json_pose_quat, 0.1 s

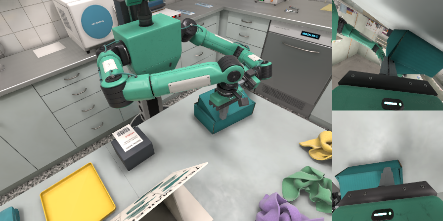R 659 -30 87, 0 1 -100, -8 -100 -1, 0. L 547 139 90, -8 -100 0, 95 -8 -30, 2. Camera 997 -459 625, -64 35 -68, 55 83 -10
{"right": {"position": [0.659, -0.030, 0.087], "rotation": [0.003, -0.999, 0.041, -0.001], "gripper": 0.000}, "left": {"position": [0.547, 0.139, 0.090], "rotation": [0.395, 0.442, 0.552, -0.587], "gripper": 0.002}}

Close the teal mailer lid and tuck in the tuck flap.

{"right": {"position": [0.658, -0.030, 0.079], "rotation": [0.001, -0.999, 0.040, 0.001]}, "left": {"position": [0.547, 0.140, 0.088], "rotation": [0.397, 0.440, 0.553, -0.585], "gripper": 0.000}}
